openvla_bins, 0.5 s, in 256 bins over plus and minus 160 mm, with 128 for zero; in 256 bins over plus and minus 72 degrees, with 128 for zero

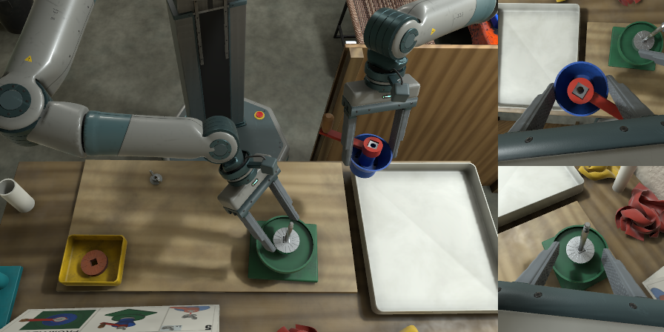R 68 137 878, 48 72 51, -60 69 -40, 78. L 250 -24 852, 5 76 64, -98 16 -11, 90. Base. Camera 958, 2 -49 -87

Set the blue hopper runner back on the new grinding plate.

67 91 137 152 145 155 154 119 132 119 128 126 125 159 128 128 128
